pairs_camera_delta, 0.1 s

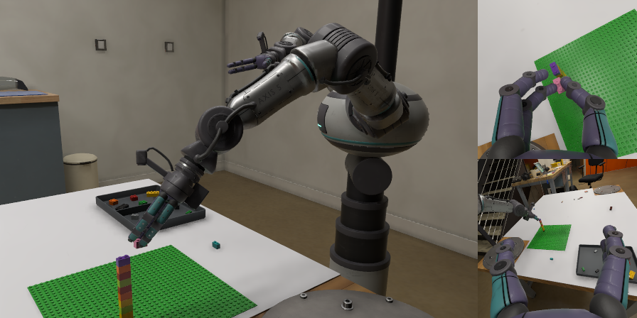R 21 -215 962, -57 34 -75, -80 -3 60, 83, tips 0 -50 96, 8 49 97, -8 49 97. L -127 100 534, -58 80 -17, -20 7 98, 6, tips 0 9 98, 8 -14 97, -8 -4 96. Camera 352, 1 -97 -23

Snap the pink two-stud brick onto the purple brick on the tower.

R: position x=+0 y=+0 z=+0 | L: position x=-1 y=+0 z=+0 rotation rx=+0.1 ry=-0.1 rz=+0.1 grip=-6 thumb thumb_x=+0 thumb_y=-7 thumb_z=-3 index index_x=+0 index_y=-1 index_z=+0 middle middle_x=+0 middle_y=+12 middle_z=-7
